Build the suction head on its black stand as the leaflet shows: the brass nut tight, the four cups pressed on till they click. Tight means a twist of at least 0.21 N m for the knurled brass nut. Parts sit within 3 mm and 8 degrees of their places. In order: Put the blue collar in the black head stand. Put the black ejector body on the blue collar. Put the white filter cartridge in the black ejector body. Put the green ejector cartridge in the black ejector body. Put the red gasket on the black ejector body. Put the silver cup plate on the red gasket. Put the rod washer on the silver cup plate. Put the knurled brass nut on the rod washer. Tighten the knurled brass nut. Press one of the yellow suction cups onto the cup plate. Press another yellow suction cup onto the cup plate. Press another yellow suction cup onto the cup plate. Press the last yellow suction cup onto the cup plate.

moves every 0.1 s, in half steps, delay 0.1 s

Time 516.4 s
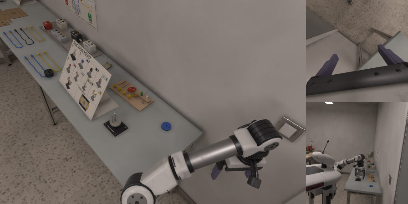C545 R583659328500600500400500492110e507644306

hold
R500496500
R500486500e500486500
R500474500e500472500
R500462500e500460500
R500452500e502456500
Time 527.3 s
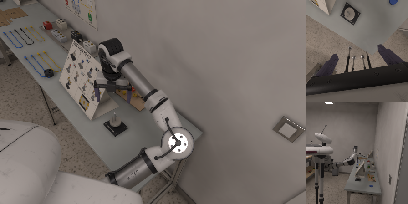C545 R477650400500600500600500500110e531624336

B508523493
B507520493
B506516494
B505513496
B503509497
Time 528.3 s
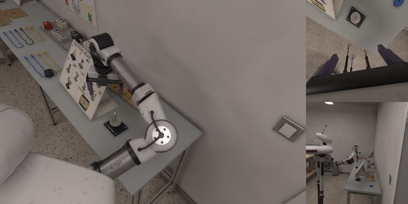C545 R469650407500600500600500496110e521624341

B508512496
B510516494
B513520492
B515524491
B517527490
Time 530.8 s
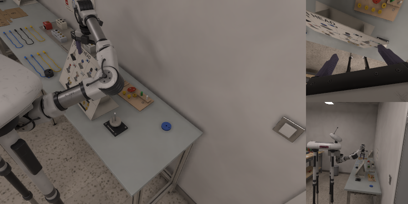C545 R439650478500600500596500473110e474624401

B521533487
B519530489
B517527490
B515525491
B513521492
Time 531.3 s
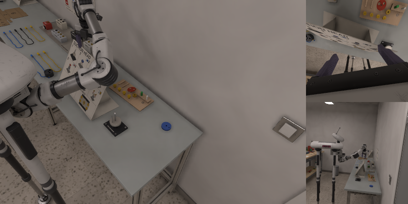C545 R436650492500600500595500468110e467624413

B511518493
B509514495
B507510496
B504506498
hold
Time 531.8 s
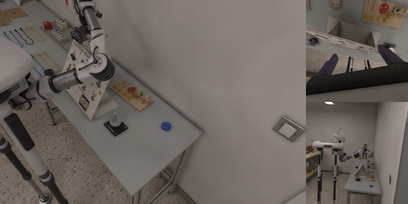C545 R434650499500600500594500466110e463624420

hold
hold
hold
hold
E500502
E500518
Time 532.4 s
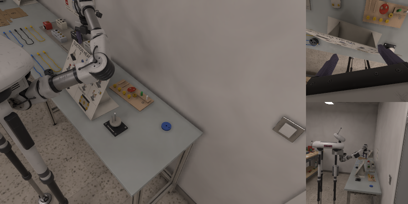C545 R434650499500600500594500466110e463624420

E500544
E500567
E500571
E500553
hold
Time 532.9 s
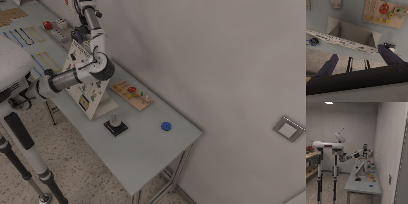C545 R434650499500600500594500466110e463624420

hold
hold
hold
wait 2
R525488486
R553480471500498500462e501492459
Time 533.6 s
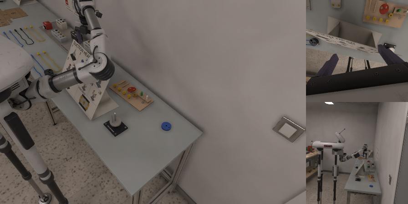C545 R434650499500600500594500466110e463624420

R579488454500492500500e499484432
R591504447500486500500e501492420
R596518445500480500500e505510425
R596526445500476500500e500510429
R595532446500474500500e500516435
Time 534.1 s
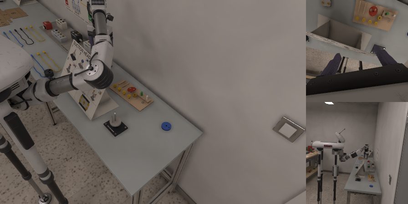C545 R453649488500600500597500475084e464624404

R595534446499472498500e497512439
R595536446500470500500e495512444
R595538446500468500500e497516454
R591542447500466500500e493510455
R591544447499466498500e495514461
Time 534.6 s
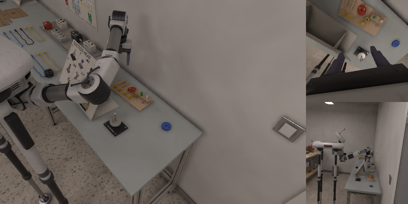C545 R478659473499600500600501501072e463628389

R589546448499464498500
R590550450500462500500e501526474
R590552450500464500500e498514477
R588552450501464497500e502522482
R584556452501464497500e506532487
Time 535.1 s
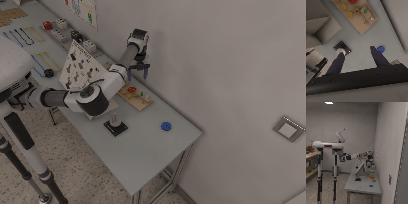C545 R501671460499600500594501533072e462632381

R584562452500466500500
R582564453500468500500
R579566456499468498500
R576570457499470498500
R574576458500472500500
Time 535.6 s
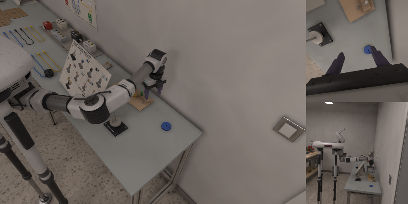C545 R523687447500600500580500560072e464642380

R571582461500476500500
R564586466499480498500
R553592471499484498500
R544596476501490497500
R531592486501494497500
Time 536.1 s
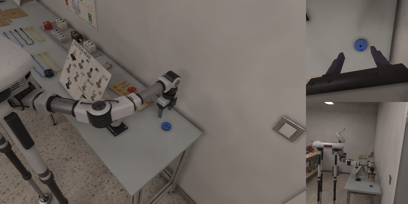C545 R541711436499600500566501575072e468656385

R517580493
R507546497
R502516499
hold
R499500503
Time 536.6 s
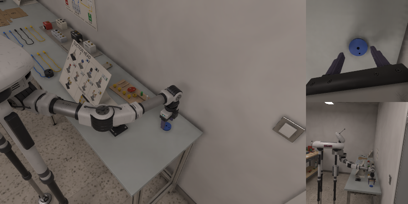C545 R545725434500600500565500576072e468661386

hold
hold
R502518506
R503536507
R503540507499500503500
R501530502
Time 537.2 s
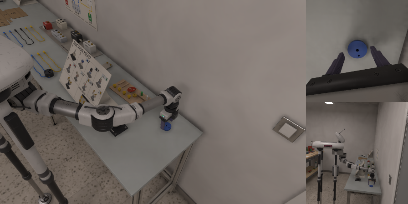C545 R545730435500600500565500576072e468664388

R500516500500500500500
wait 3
R500500500500500500460
R500500500500500500460
R500500500500500500460
hold
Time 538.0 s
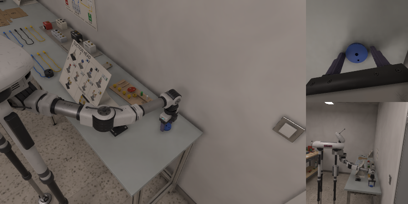C545 R545732435500600500565500576072e468665389

R500500500500500500460
R500500500500500500490
R497486499500502500490
R491460499500502500490
R473438498500512500500
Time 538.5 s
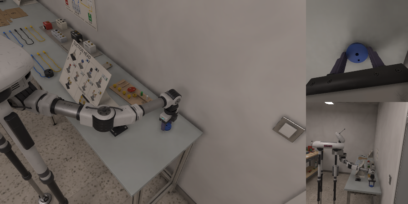C545 R545731435500600500565500576056e468663387

R447428495500532500500
R427432494500550500500
R416438494501564502500
R412446496501572502500
R414454495501576502500e474478444
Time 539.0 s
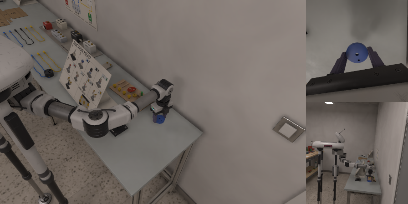C545 R531715434501600500586500551056e464656374

R416460494501576502500e474480450
R418464494501576502500e473482453
R416466494501576502500e472480455
R415466493500578500500e471478458
R410468495501576502500
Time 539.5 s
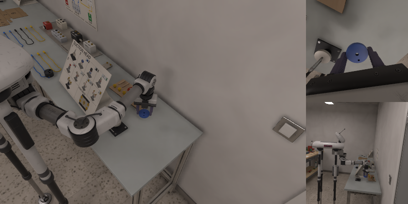C545 R507703433500600501598500479056e454649358

R403470493501574502500
R398474493499568503500
R396480494499558503500
R406492496501540502500
R425510495
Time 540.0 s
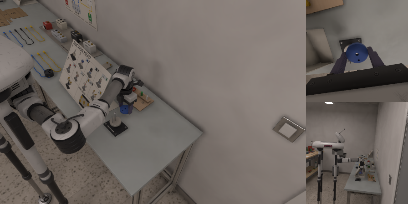C545 R481697432500600500570500428056e445643348

R454516497
R478510500
hold
hold
hold
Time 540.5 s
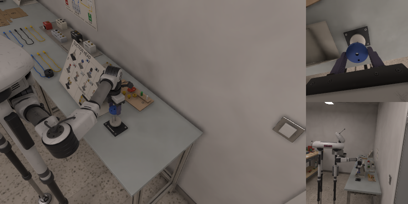C545 R473699431500600501567501426056e443643346

R501508497
R501516497
R501522497
R502522499
R500524500
R500526500
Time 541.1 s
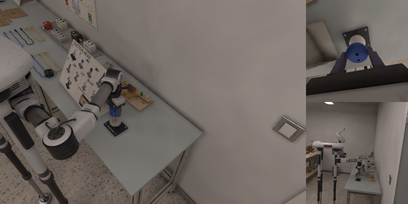C545 R473704431500600501567501426056e443646345

R500534500
R500542500
R500550500
R500552500
R500544500499500498500
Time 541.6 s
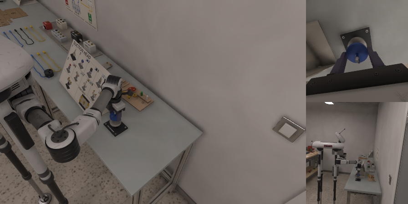C545 R473713431499600501567501426056e444650345

R500530500
R500514500
hold
hold
R499502498500500500516
hold
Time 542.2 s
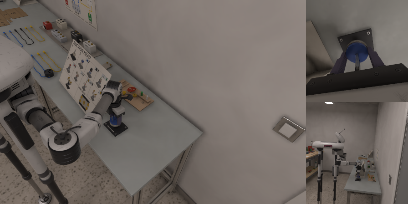C545 R473719431500600501567500426056e444653345

hold
R500502500
hold
hold
hold
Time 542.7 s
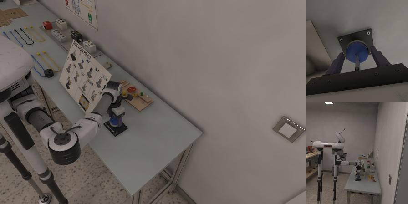C545 R473720431500600501567500426072e444653345

hold
R500472500
R498440501500500500497
R491412506
R484400513500498500500e499454509
R473398524498496501500e507454517
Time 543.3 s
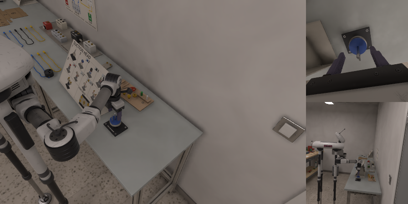C545 R472706431501600501567500426069e444647345

R460404535499494503500
R445416545501494502500
R434428552500494500500
R427442559500494500500
R422454565501492502500
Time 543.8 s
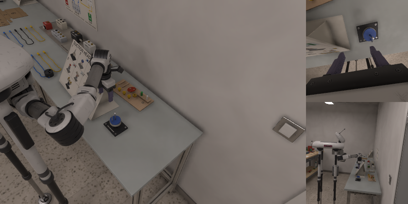C545 R459684442501600500571500429069e446635352

R417468567501492502500
R415476568500492500500
R414484570500490500500e540480585
R413490573501490502500e547498598
R412498571501490502500e541498604
